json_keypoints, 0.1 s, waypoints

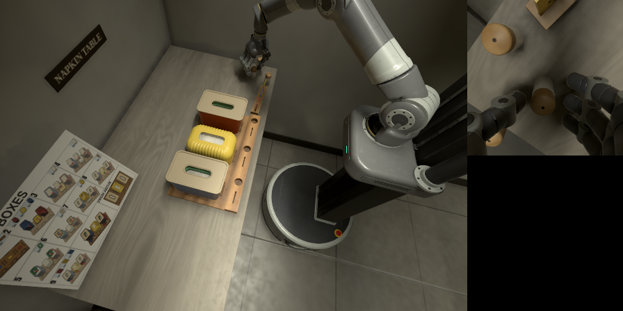R 582 -429 68, 0 0 -100, 76 65 0, 48, tips 0 -36 175, 30 35 178, 0 35 178, -30 35 178. Base. Camera 489 553 836, 7 -48 -88, -96 -26 7
{"arm": {"points": [582.1, -429.5, 188.4, 556.1, -451.4, 68.4, 607.3, -407.4, 68.3], "thumb": [0.0, -36.2, 175.3], "index": [30.3, 35.2, 177.8], "middle": [0.0, 34.7, 177.9], "ring": [-30.3, 35.2, 177.8]}, "base": [0.0, 0.0, 0.000]}

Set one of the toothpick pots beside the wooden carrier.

{"arm": {"points": [581.5, -429.5, 186.4, 556.0, -451.1, 66.5, 606.6, -407.7, 66.4], "thumb": [0.0, -35.3, 175.2], "index": [30.3, 34.1, 177.8], "middle": [0.0, 34.0, 177.9], "ring": [-30.3, 34.0, 177.8]}, "base": [-0.2, 0.0, 0.001]}
